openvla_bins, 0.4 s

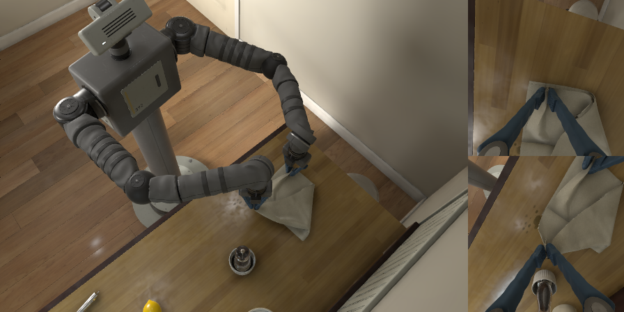R 70 164 1274, 1 47 88, 100 3 -3, 2. L 223 57 1436, 1 46 89, 72 61 -33, 3. Camera 1315, -1 -47 -88

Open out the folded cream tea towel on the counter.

128 128 128 128 128 128 9 130 120 109 128 128 128 6
